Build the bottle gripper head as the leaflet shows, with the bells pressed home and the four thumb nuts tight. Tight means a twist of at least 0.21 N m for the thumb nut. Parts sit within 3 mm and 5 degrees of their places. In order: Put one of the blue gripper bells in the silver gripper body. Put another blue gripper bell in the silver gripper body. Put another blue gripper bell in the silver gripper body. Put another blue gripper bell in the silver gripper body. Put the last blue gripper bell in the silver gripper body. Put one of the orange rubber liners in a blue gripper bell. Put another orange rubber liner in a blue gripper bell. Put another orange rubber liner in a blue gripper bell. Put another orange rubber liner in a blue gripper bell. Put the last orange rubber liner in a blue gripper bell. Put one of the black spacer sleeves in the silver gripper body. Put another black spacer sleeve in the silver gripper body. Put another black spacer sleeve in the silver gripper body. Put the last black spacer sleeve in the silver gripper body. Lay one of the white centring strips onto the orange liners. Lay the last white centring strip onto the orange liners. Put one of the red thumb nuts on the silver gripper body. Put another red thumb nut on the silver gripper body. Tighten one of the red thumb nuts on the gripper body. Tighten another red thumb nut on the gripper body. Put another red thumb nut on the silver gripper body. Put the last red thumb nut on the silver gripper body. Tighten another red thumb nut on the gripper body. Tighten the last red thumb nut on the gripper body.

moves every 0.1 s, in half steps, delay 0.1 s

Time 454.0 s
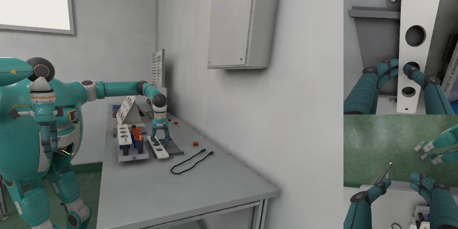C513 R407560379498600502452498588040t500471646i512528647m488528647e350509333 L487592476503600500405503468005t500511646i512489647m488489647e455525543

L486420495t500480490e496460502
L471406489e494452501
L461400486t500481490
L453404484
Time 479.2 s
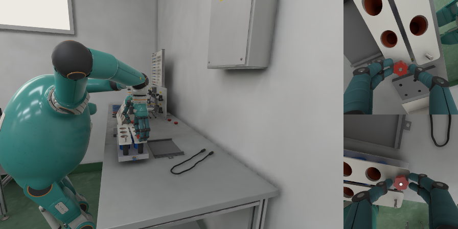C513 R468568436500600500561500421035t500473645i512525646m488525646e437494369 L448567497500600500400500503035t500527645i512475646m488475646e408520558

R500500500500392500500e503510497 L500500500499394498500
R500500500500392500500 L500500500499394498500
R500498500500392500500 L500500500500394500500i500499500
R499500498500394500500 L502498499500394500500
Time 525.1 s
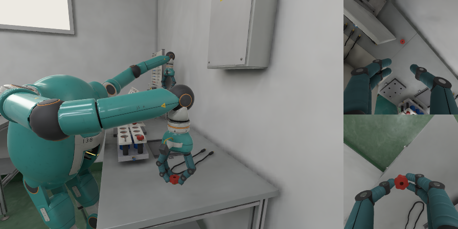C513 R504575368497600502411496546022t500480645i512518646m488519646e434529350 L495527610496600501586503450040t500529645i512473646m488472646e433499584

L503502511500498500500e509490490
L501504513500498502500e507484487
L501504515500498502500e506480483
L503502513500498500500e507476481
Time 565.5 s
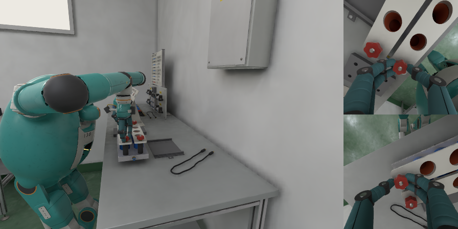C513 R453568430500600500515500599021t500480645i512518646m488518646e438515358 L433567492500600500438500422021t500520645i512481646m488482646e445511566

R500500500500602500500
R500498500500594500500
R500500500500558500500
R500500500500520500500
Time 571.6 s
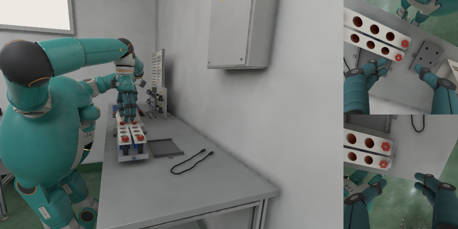C513 R458541414500600500555500416060t500461645i512537646m488537646e423498349 L443537495500600500438500578059t500539646i512462646m488462647e441500567

done
